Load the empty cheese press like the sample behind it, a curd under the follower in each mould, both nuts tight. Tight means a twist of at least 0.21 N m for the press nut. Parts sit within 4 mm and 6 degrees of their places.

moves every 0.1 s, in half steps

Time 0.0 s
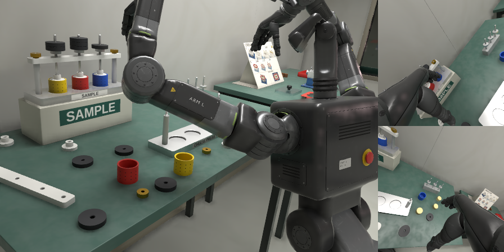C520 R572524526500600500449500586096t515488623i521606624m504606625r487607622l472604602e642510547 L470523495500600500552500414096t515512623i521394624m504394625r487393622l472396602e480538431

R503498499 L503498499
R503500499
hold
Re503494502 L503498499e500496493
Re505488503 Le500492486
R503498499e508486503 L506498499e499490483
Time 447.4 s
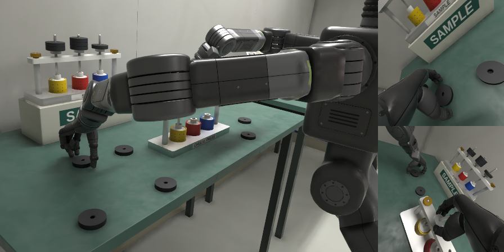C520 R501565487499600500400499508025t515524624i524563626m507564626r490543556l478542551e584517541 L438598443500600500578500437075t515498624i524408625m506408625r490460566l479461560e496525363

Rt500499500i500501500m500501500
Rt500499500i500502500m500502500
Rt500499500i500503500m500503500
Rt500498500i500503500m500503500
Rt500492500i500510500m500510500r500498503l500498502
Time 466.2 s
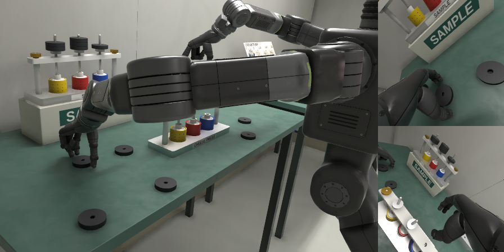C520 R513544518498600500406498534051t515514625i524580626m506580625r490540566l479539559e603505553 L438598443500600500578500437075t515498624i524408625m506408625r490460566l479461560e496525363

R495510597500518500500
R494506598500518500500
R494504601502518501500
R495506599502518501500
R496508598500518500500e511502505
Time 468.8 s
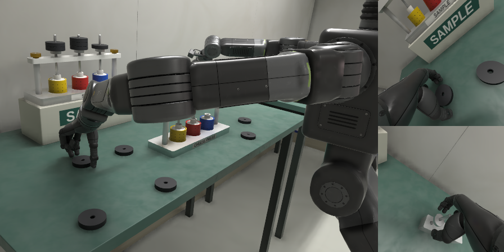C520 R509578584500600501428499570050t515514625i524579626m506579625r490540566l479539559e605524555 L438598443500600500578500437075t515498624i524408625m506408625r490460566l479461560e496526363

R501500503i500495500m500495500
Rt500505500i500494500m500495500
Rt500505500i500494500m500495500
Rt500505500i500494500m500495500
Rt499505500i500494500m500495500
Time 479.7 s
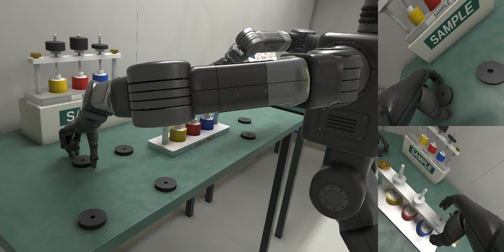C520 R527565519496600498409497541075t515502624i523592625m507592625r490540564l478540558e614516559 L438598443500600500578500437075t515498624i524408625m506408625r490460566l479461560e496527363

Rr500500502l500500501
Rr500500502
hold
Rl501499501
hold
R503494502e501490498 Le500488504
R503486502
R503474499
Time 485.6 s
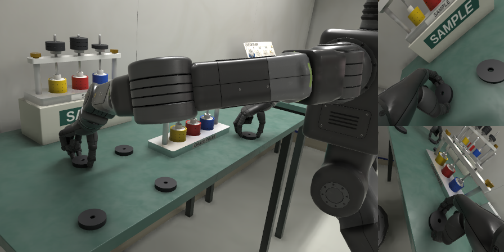C520 R567599518498600500400498496049t515512624i523575625m506576625r490540562l479539556e657532561 L438599443499600501578501437049t515485624i524421626m506421625r491460560l479461554e496526363

Rl500500498 L500498500
Rr500500497l500500498
Rl500500498 Lr499499498l500499499
hold
Rt501522497r500501497l500501498
Lr500498499l500499499
L500494500
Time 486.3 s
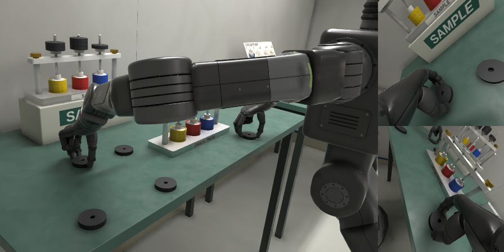C520 R567599518498600500400498496049t515511624i524575625m506575625r490541557l479540552e657532561 L438599443499600501578501437049t515485624i524421626m506421625r490459557l479459552e496526363

Rr500501499l500501499 L500484500
L503468502
L509450504
Rr500501499l500501499 L517434511500502500500
L526420519500504500500
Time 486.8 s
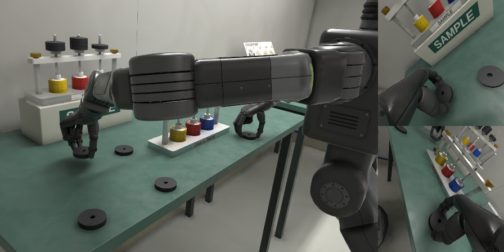C520 R567599518499600500400499496049t514511624i524575625m506575625r490542557l478541551e657532561 L439592443499600501578501437049t515485624i524421626m506421625r490458556l478459551e496524361

L535414530500508500500
L541416536500508500500
L544416538500508500500
L546416539500508500500e495470511
L545418537501508498500
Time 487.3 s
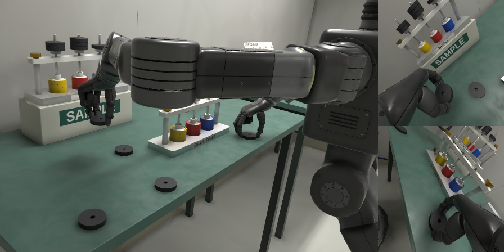C520 R567599518499600500400499496049t514511624i524575625m506575625r490542556l478542551e657532561 L449569452498600501573502432049t515485624i524421626m506421625r490458556l478459551e496517361

L548420536499508497500
L548420536498508499500
L550418537500508500500
L555424540500510500500
L562436545500510500500e493468533
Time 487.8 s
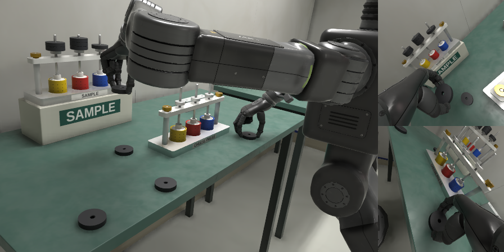C520 R567599518498600500400499496049t515511624i524575625m506575625r490542556l478542551e657532561 L462549462499600501568501426049t515485624i524421626m506421625r490458556l478459551e494511367

L569454552500508500500e491472540
L573470557500508500500e491476544
L577484562500510500500e491480551
L575492561500508500500
L578498560501508498500
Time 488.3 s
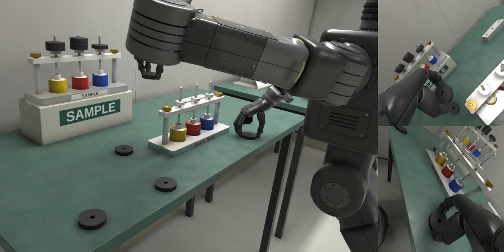C520 R567599518498600500400499496049t515511624i524575625m506575625r490542556l478542551e657532561 L481542477499600501562501421049t515485624i524421626m506421625r490458556l478459551e492505379

L578496560501508498500
L578498560500508500500
L578498560500508500500
L577498557500508500500e504484572
L571500553500508500500e507482566
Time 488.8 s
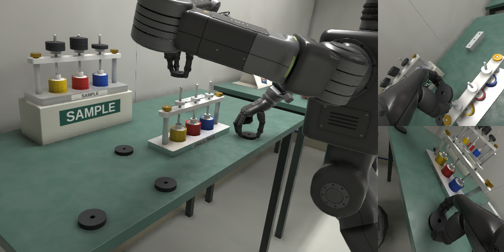C520 R567599518498600500400498496049t515511624i524575625m506575625r490542556l478542551e657532561 L501542493499600501556501417049t515485624i524421626m506421625r490458556l478459551e491502397

L562502547500506500500
L552508538501506498500
L540514526
L525520516502502501500
L513522509502502501500
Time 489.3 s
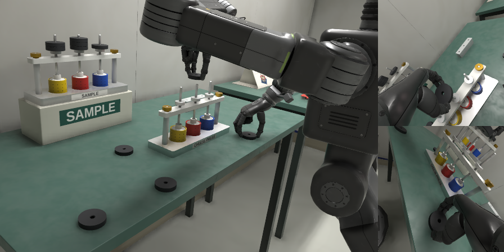C520 R567599518498600500400498496049t515511624i524575625m506575625r490542556l478542551e657532561 L514546503499600501552501415049t515485624i524421626m506421625r490458556l478459551e493501409

L506518502
L502510497
hold
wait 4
L499496497
hold
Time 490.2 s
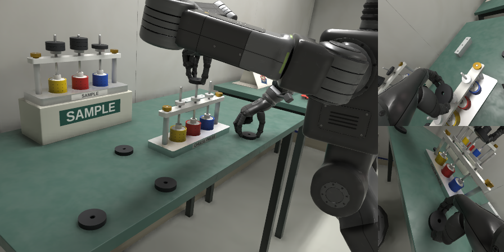C520 R567599518498600500400498496049t515511624i524575625m506575625r490542556l478542551e657532561 L514549503500600502552502414049t515485624i524421626m506421625r490458556l478459551e493503410

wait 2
L500498496
L502500494
L502504494
L500508496
L501508498
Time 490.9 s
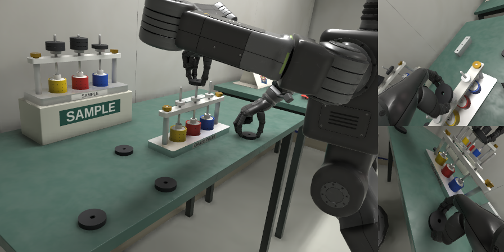C520 R567599518498600500400498496049t515511624i524575625m506575625r490542556l478542551e657532561 L514550503500600502552502414049t515485624i524421626m506421625r490458556l478459551e492504409

L501508498
L501508498
L499510497
L501508498
Rt499522497i499491499r499501500 L502508497
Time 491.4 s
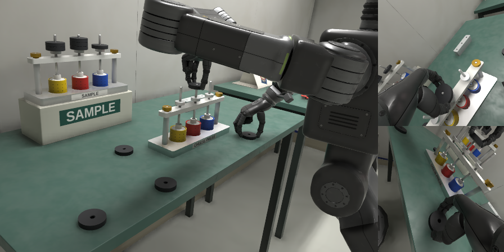C520 R567599518498600500400498496049t515511624i524575625m506575625r490542556l478542551e657532561 L514553503500600501552501414049t515485624i524421626m506421625r490458556l478459551e492505409

L502508497
L501508498
L501508498
L499508497
L499508497e500498500
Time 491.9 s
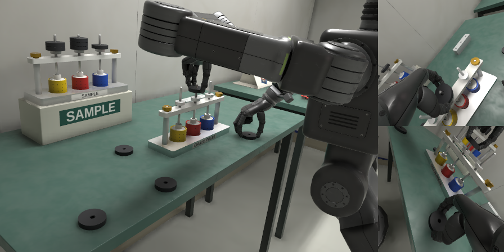C520 R567599518498600500400498496049t515511624i524575625m506575625r489543556l478542551e657532561 L514556502500600501552502414049t515485624i524421626m506421625r490458556l478459551e492507409

L499508497
L502508497
L499508497
L499508497
L499508497
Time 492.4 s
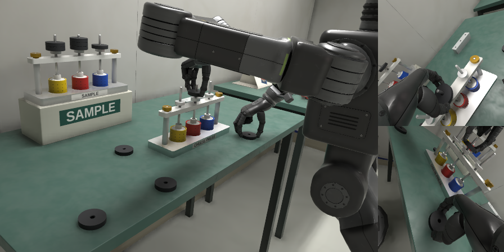C520 R567599518498600500400498496049t515511624i524575625m506575625r489543556l478542551e657532561 L514559502499600502552502414049t515485624i524421626m506421625r490458556l478459551e492508409

L501510498
L501510498
L501506498
hold
L501500498
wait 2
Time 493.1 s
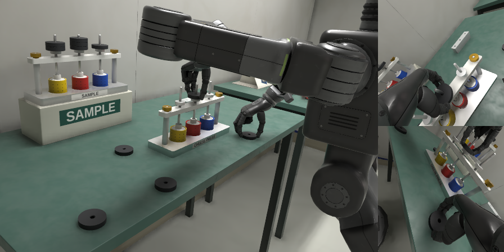C520 R567599518498600500400498496049t515512624i524575625m506575625r489543556l478542551e657532561 L514561502499600502552502414049t515485624i524421626m506421625r490458556l478459551e492509410

Lt501489499i499506499m500505499
Lt501500500i500501500m500501500
Lt500501500i500499500m500499500
Lt500501500i500498500m500498500
Lt500501500i500498500m500498500
Lt500502500i500497500m500497500
Lt500508500i500492500m500492500r500500503l500500502
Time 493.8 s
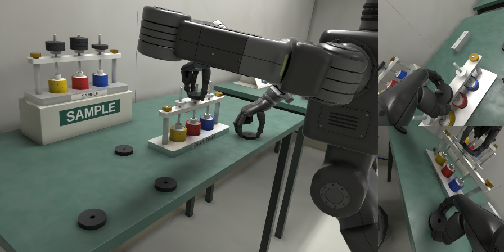C520 R567599518498600500400498496049t515511624i524575625m506575625r489543556l478542551e657532561 L514561502500600502552502414055t515488624i524418626m506418625r490458556l478459551e492509410

Lt500511500i500490500m500490500r500501504l500501503
Lr500503504l501502506
Lr500501505
Lr500501505l500500503
Lr500499503l500500502
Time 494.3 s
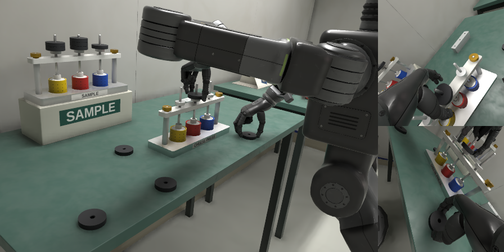C520 R567599518498600500400498496049t515511624i524575625m506575625r489543556l478542551e657532561 L514561502500600502552502414075t515498624i524408626m506408625r490460564l479460557e492509410

Lr500500502l500500502
Lr500500502
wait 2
L501490498
L501480498
L499462497l500501500
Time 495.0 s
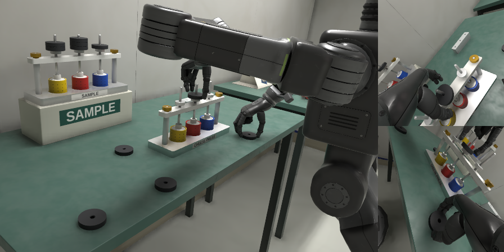C520 R567599518498600500400498496049t515511624i524575625m506575625r489543556l478542551e657532561 L515559502500600502551502414075t515499624i524408626m506408625r490460566l479460559e492508410

L496446495
L483434486
L469428475e501464465
R500500500500500500500 L450446460500502500500e498474444
L433468449500504500500
